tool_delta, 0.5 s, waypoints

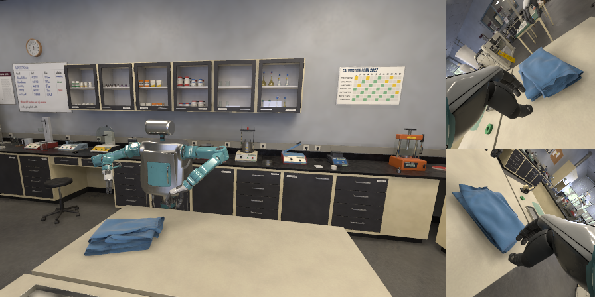R -756 537 1332, -1 100 -6, 43 -5 -90, 34, tips 15 23 124, 21 71 125, 4 72 125. L -283 556 1163, -15 99 -4, 96 16 23, 33, tips 15 -23 124, 21 -71 125, 4 -71 125. Base. Camera 778, 0 18 98, 100 -1 0

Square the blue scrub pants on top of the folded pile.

R452492501497503517501t500499500i500500500m500500500 L497497469488501500501t500500500i500499499m500499500 B500500500
